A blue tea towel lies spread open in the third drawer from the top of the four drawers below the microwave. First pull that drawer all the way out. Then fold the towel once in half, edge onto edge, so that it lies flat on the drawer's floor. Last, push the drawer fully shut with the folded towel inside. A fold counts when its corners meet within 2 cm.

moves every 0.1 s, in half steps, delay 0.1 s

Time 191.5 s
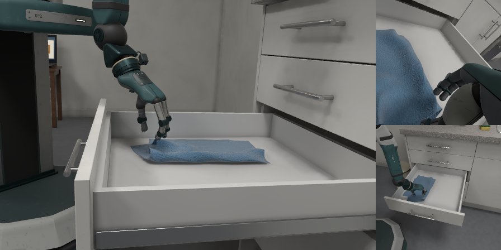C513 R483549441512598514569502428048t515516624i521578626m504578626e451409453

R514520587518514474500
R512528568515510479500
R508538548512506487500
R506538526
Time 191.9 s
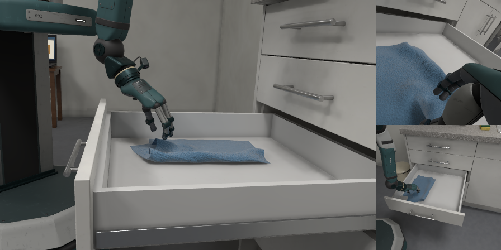C513 R486554455528593523563500423048t515515624i521579626m504578626e459419459

R502530510
R501524502
R500520500
R500514500
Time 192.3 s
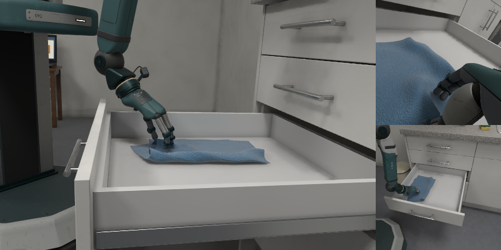C513 R486560456528593524563500423048t515515624i521579626m504578626e461425459

hold
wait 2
Rt500505500i500494500m500495500
hold
R501498497t500505500i500493500m500495500
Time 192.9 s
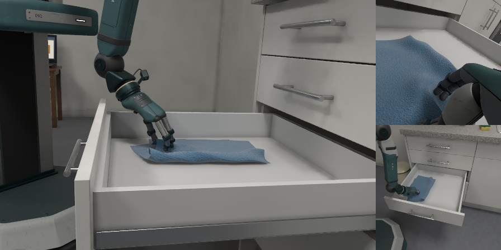C513 R486561456528593524563500423043t515517624i521576626m504576626e461426459

Rt500504500i500493500m500495500
Rt500504500i500493500m500495500
Rt500504500i500493500m500495500
R499500498500502500500t500504500i500493500m500494500
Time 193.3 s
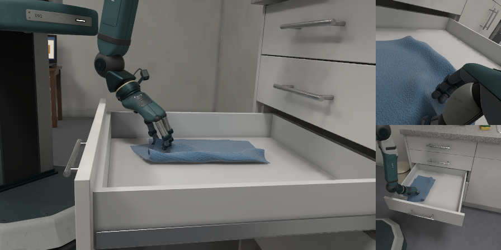C513 R486560456528593523563500423031t515522624i521567626m504570626e461425459

Rt500504500i500493499m500495500
R501500497t500504500i500492499m500494500
Rt500504500i500493500m500494500
Rt500505500i500495500m500494500
